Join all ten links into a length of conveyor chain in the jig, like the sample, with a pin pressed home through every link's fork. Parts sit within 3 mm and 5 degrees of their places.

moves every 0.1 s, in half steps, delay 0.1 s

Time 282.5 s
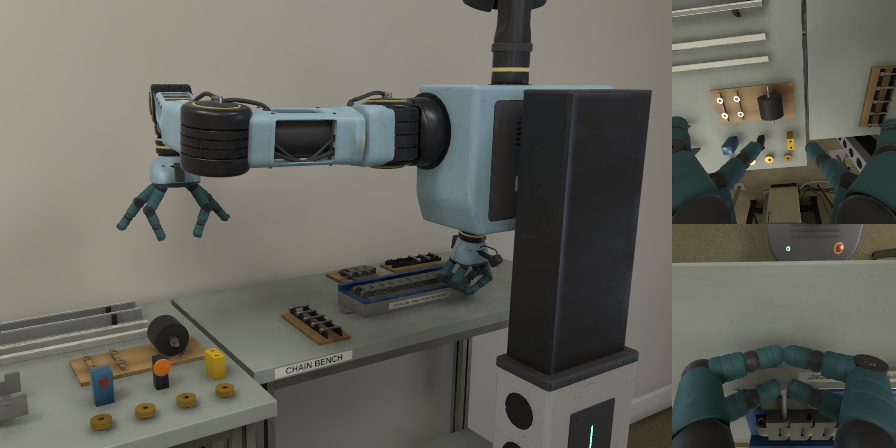C513 R571621594493599511415500447000t519493608i519507608m481510609r481489609e643552618 L429570531500600500590500543112t519592615i519409615m481468631r481531632e461523462

R503490499482500490500
R501490498482500490500
R501490498486500492500
hold
R501496503495500497500
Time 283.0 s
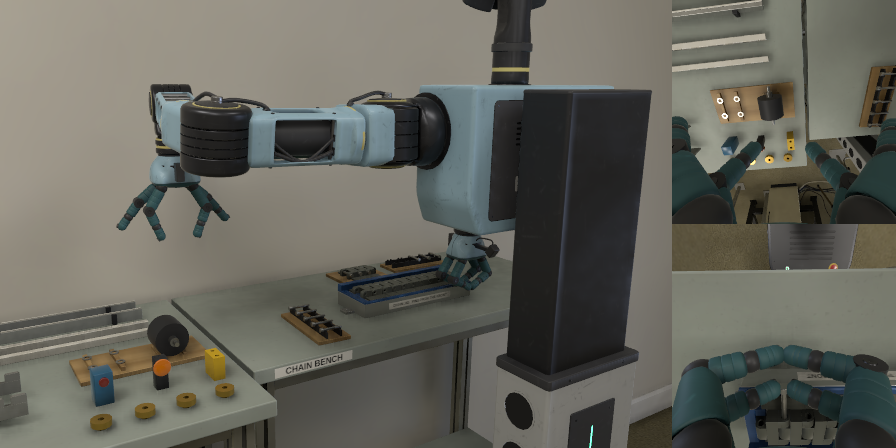C513 R571619593500600500415500447000t519493608i519507608m481510609r481489609e642551619 L429570531500600500590500543112t519592615i519409615m481468631r481531632e461523462

R500500504
R499500506
R497500505
R497500505
R497498505
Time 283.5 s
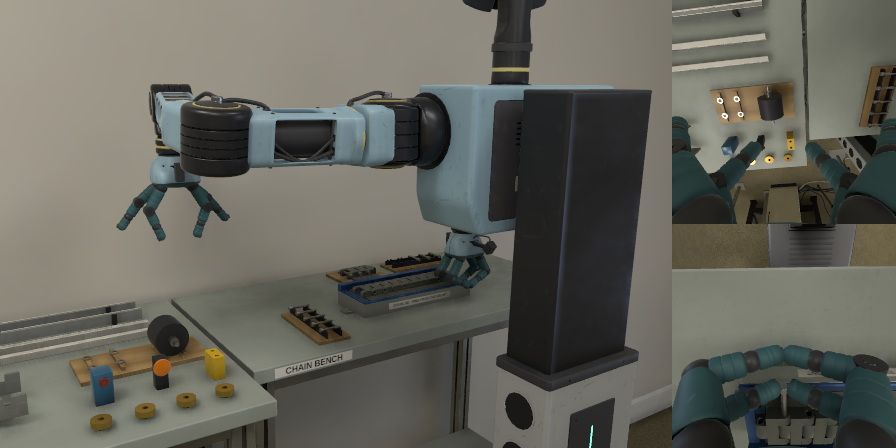C513 R571618594501600497415500448000t519493608i519507608m481510609r481489609e641550619 L429570531500600500590500543112t519592615i519409615m481468631r481531632e461523462

R498498508
R498498508
R498500508
R498500508
R495500509
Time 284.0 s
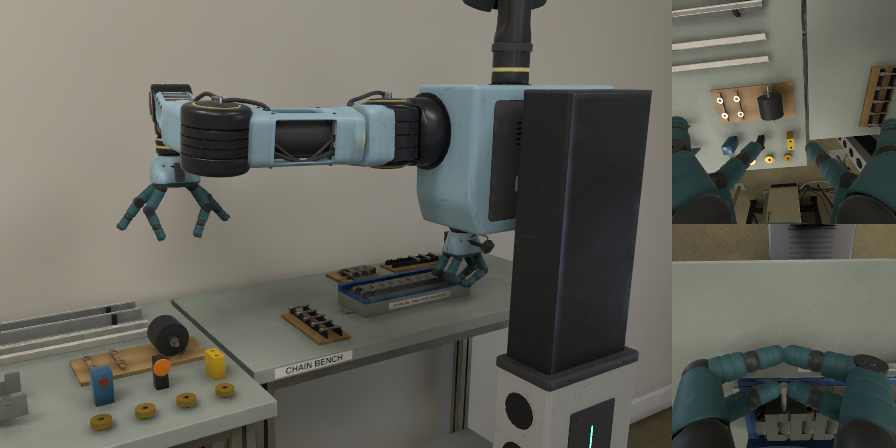C513 R570618595501600497415500447000t519493608i519507608m481510609r481489609e641550620 L429570530500600500590500543112t519592615i519409615m481468631r481531632e461523462

R495500509
R503500499
hold
R503500499
hold
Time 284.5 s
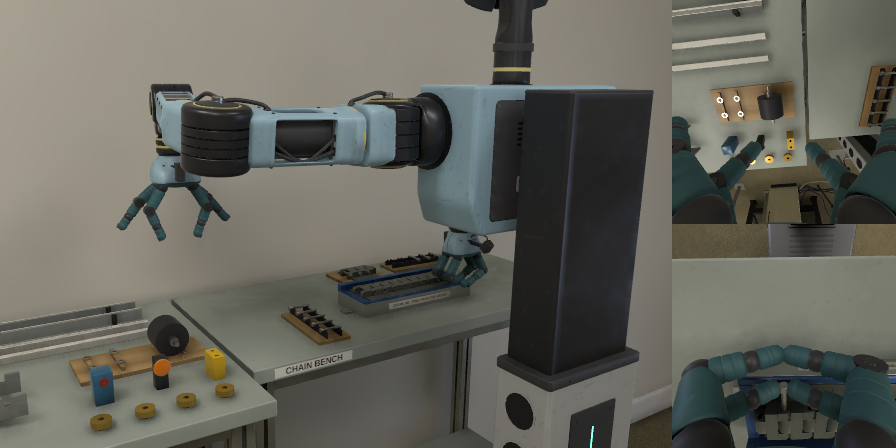C513 R570618596501600498415500447000t519493608i519507608m481510609r481489609e641550620 L429570530500600500590500543112t519592615i519409615m481468631r481531632e461523462

hold
hold
hold
R503498499t500498500i500501499m500498498r500502498
R507498492t500495501i500505501m500502500r500499500
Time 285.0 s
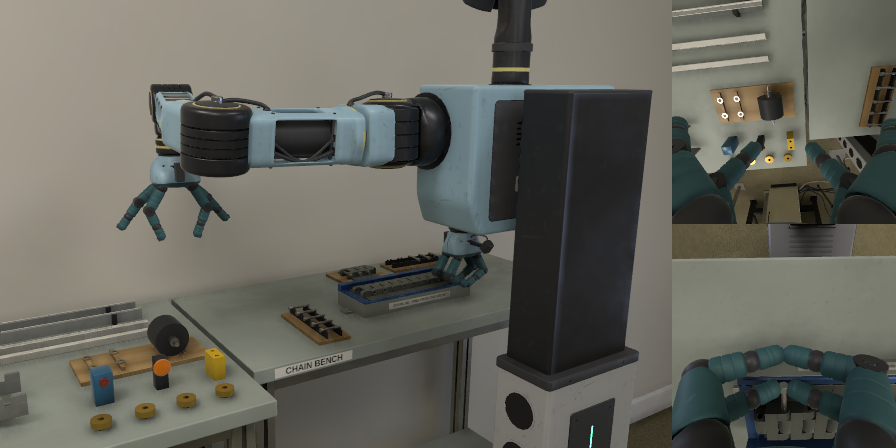C513 R570618596501600497415500447000t519493608i519507608m481510609r481489609e641550620 L429570530500600500590500543112t519592615i519409615m481468631r481531632e461523462

R509498487t500493501i500508501m500504500r500496500
R512500482t500494501m500504500
R512500482m500504500r500497500
R509500487m500502500
hold
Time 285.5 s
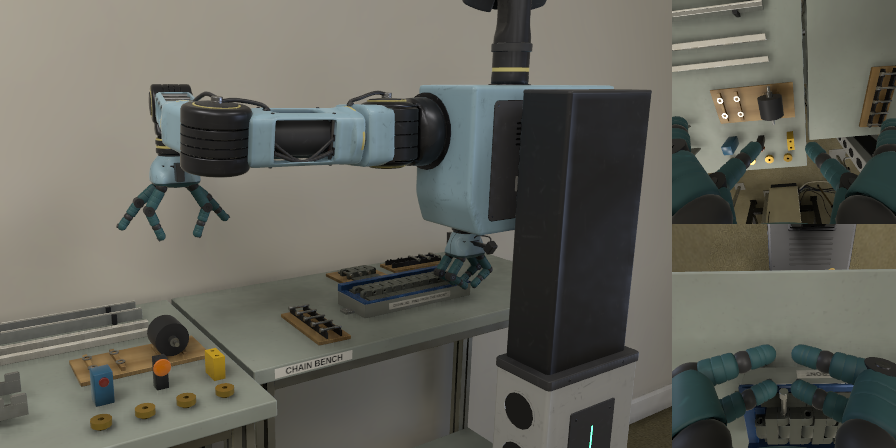C513 R571618593501600498415499447012t519486609i519514609m481514609r481486609e642550619 L429570531500600500590500543112t519592615i519409615m481468631r481531632e461523462

R504500497
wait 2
Rt500505500i500495500m500495500r500505500
hold
Rt500505500m500495500r500505500
Rt500505500i500495500m500495500r500505500
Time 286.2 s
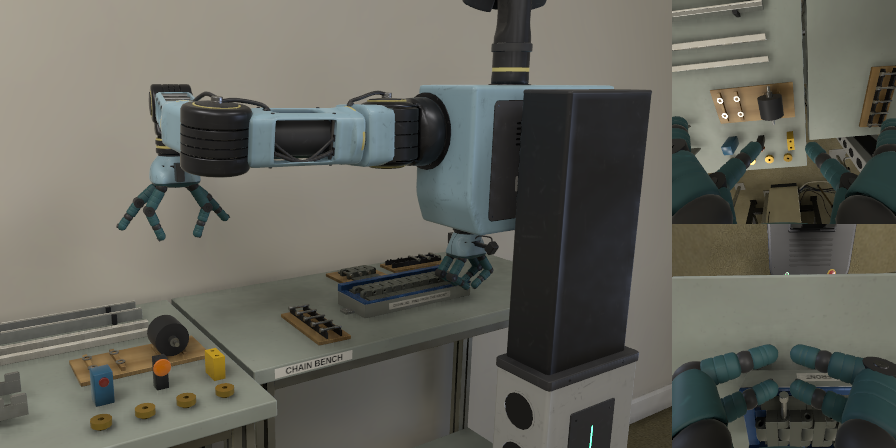C513 R571618593501600497415500447009t519488609i519513609m481513609r481487609e642551619 L429570531500600500590500543112t519592615i519409615m481468631r481531632e461523462

Rt500505500i500495500m500495500r500505500
Rt500505500i500495500m500495500r500505500
Rt500501499i500499499m500499499r500502499
Rt500504496i500494495m500494495r500507495
Rt500508493i500488490m500488490r500512490
R501500503t500510492i500485488m500485488r500515487
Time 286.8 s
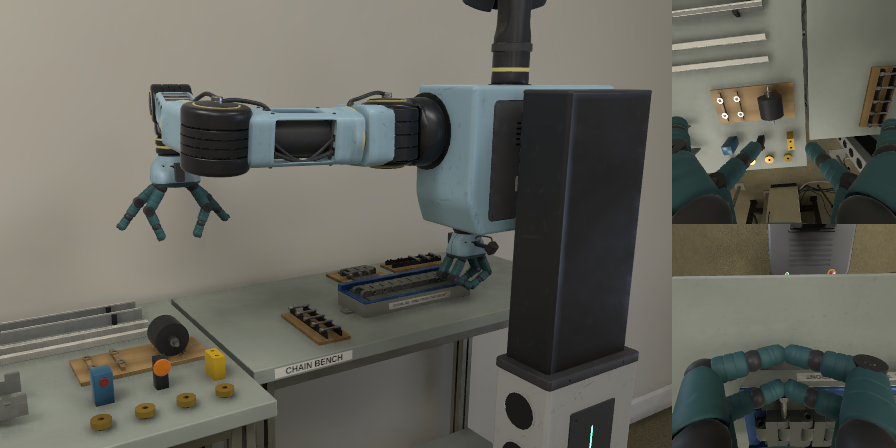C513 R572618593501600497415500447000t519495608i519507608m481506608r481494609e642551619 L429570531500600500590500543112t519592615i519409615m481468631r481531632e461523462

R500500504
R498500508
R495500509
R494498511
R493498512
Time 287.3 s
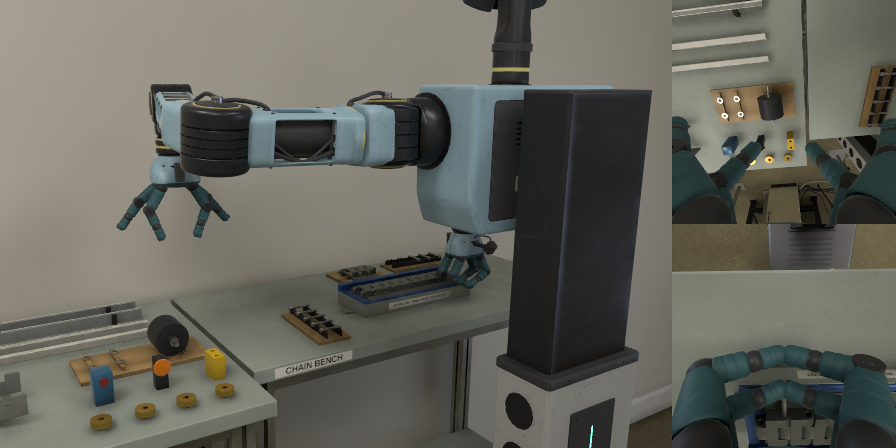C513 R571618593501600497415500447000t519496608i519505608m481505608r481495608e642551619 L429570530500600500590500543112t519592615i519409615m481468631r481531632e461523462

R493500512
R493500512
R496500511
R495498513
R495500513
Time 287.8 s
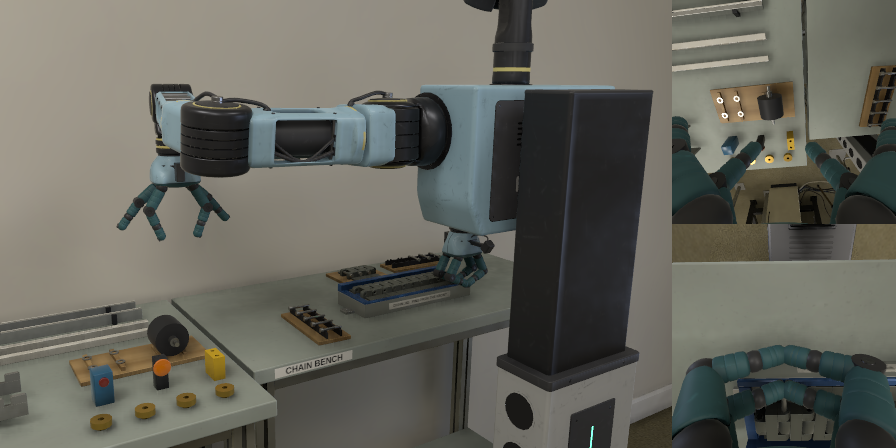C513 R570618595501600497415500447000t519496608i519505608m481505608r481495608e641550620 L429570530500600500590500543112t519592615i519409615m481468631r481531632e461523462

R492500514
R492500514
R491500516
R492500514i500488490r500512489
R494500515
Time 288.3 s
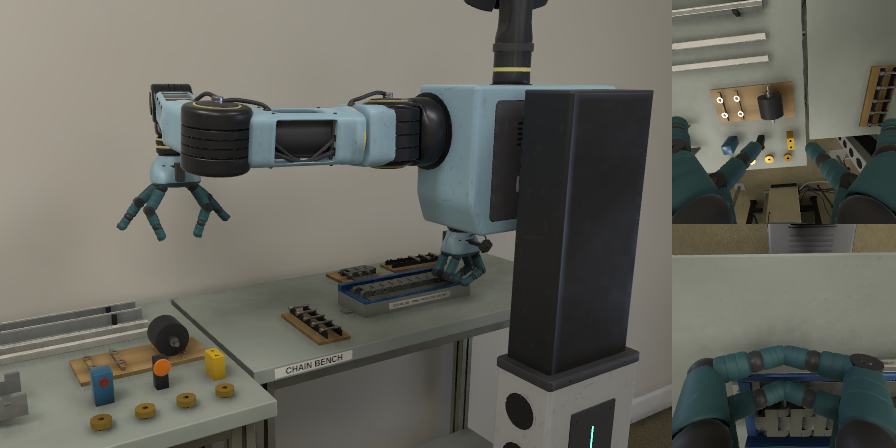C513 R569618596501600498415500447000t519497607i519504607m481504607r481496608e640550620 L429570530500600500590500543112t519592615i519409615m481468631r481531632e461523462

R494500515
R494500515
R492500514
R495500513
R496500511
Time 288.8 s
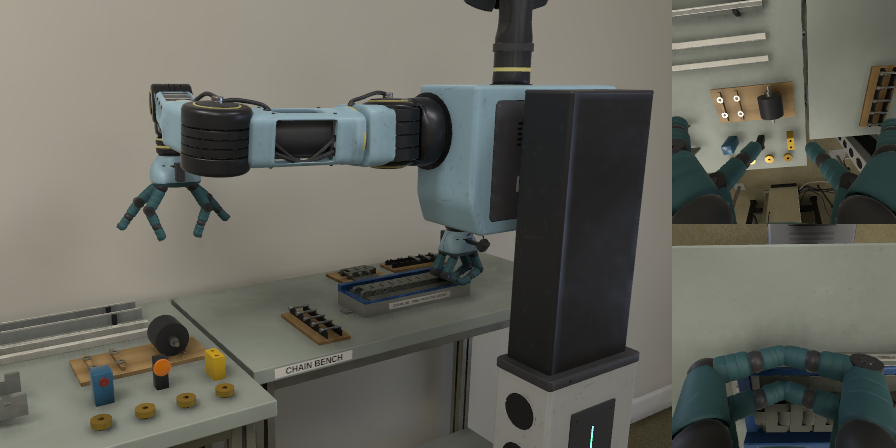C513 R568618598501600498415500447000t519497607i519504607m481504607r481496608e640550620 L429569530500600500590500543112t519592615i519409615m481468631r481531632e461523462

hold
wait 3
R498500508
R495502509
R494502511
R494500511
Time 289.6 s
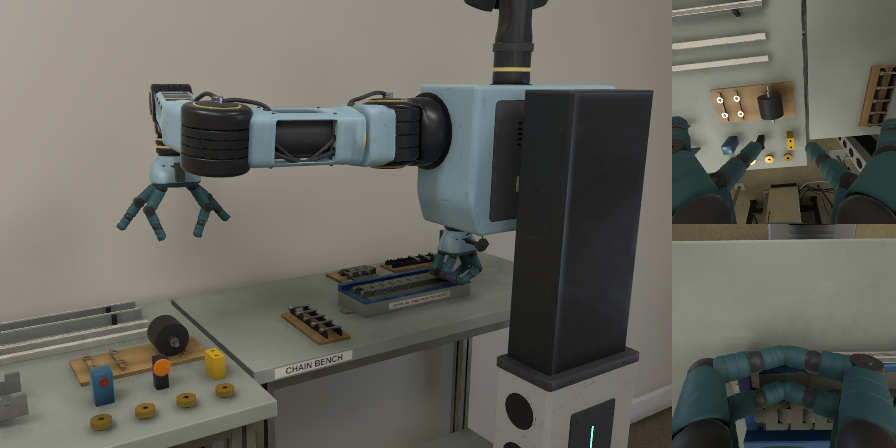C513 R568618599501600498415500447000t519497607i519504607m481504607r481496607e640550620 L429569530500600500590500543112t519592615i519409615m481468631r481531632e461523462

R496500511
R496500511
hold
hold
hold
hold
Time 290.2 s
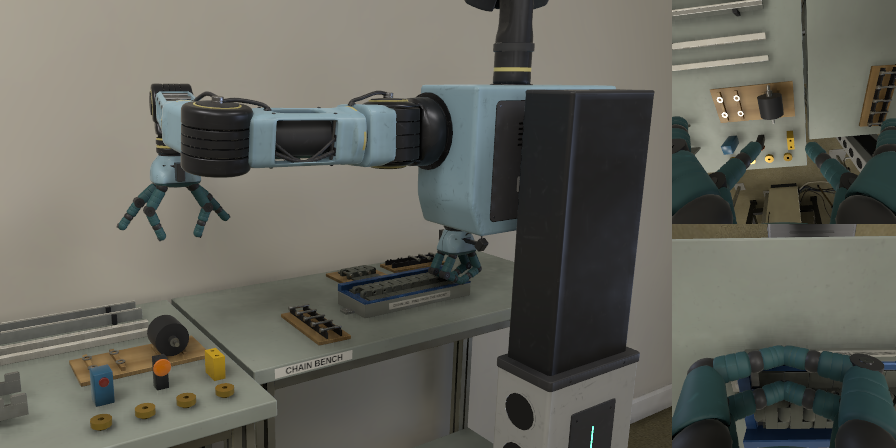C513 R567618599501600498415500447000t519497607i519504607m481504607r481496607e639550620 L429569530500600500590500543112t519592615i519409615m481468631r481531632e461523462

hold
R501502503
R505500496
R510496485
R517492477
R517492477500500500500t500508494
hold
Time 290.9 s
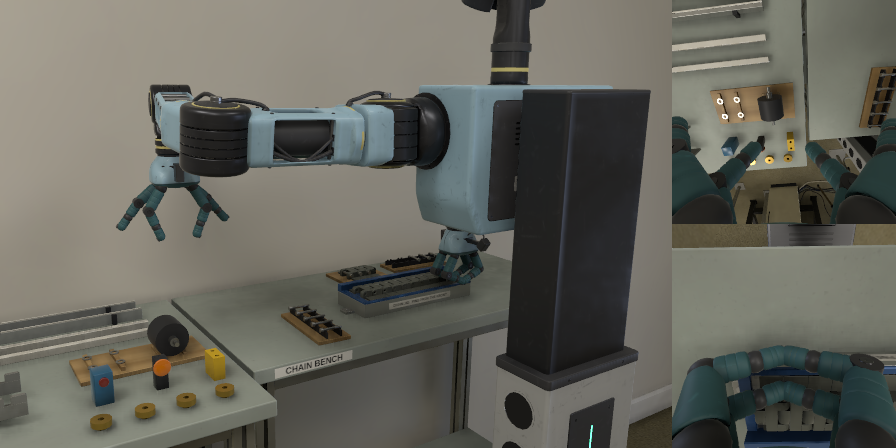C513 R569617597501600498415499448000t519497607i519504607m481504607r481496607e640550620 L429570531500600500590500543112t519592615i519409615m481468631r481531632e461523462

hold
hold
hold
hold
hold
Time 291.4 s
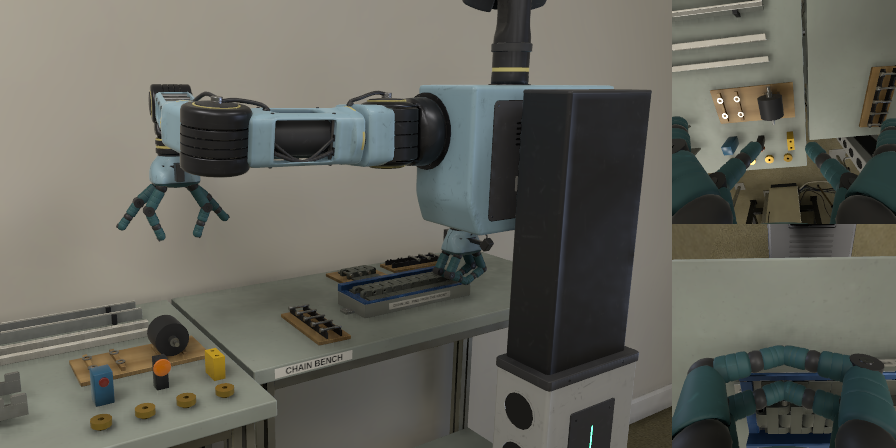C513 R570617596501600498415500448000t519497607i519504607m481504607r481496607e641550620 L429570531500600500590500543112t519592615i519409615m481468631r481531632e461523462

R505492496t500506495i500490492m500490492r500510491
R505484496t500499498i500498497m500498497r500502496
R503472504t500491501i500507501m500508501r500493500
R499462518t500489502i500511502m500511502r500489502
R493460542
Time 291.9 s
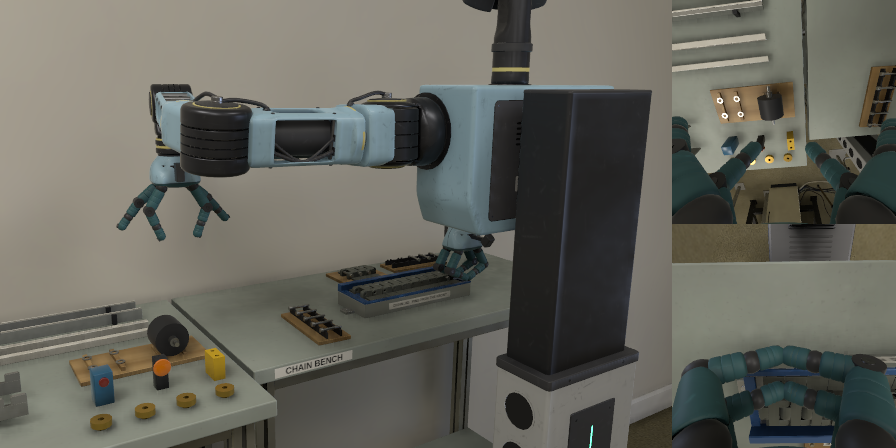C513 R570614596501600498415500447000t519492607i519507607m481507607r481493607e641549620 L429570531500600500590500543112t519592615i519409615m481468631r481531632e461523462

R488464564
R484472580502502501500
R482478588504502502500r500499500
R481486592505502503500
R480488594507502504500
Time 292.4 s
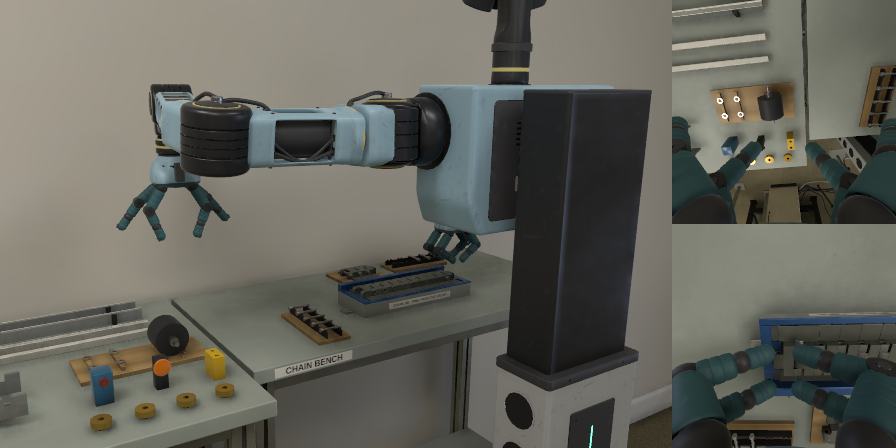C513 R566607611500600499414500448014t519485609i519515609m481515609r481485609e642545621 L429570531500600500590500543112t519592615i519409615m481468631r481531632e461523462

R480494594e485486510
R480498594507502504500
R479502596
R479504596507502504500
R479506593
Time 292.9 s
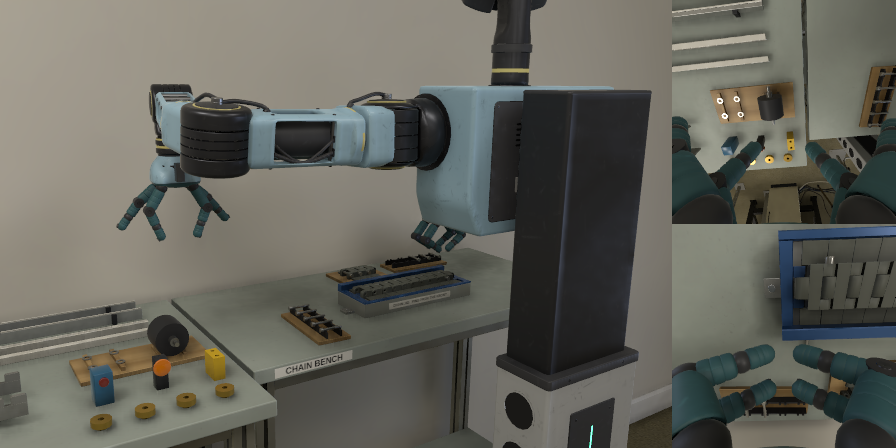C513 R561607631499600502414500449014t519485609i519515609m481515609r481485609e639543623 L429570531500600500590500543112t519592615i519409615m481468631r481531632e461524461

R480508591507502504500
R480514591
R482522591507502504500
R483534584
R486546572
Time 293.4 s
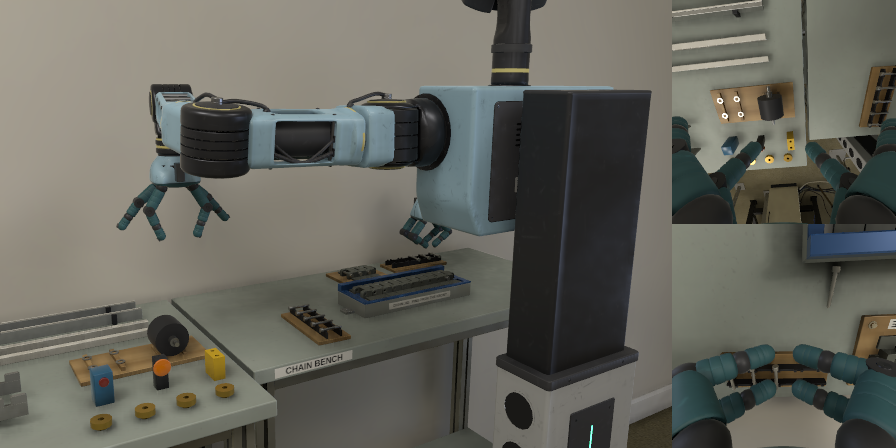C513 R557610652497600505413500450014t519485609i519515609m481515609r481485609e631544625 L429570531500600500590500543112t519592615i519409615m481468631r481531632e461524461

R489554549
R496554528
R500544509
R502532501
R503518499
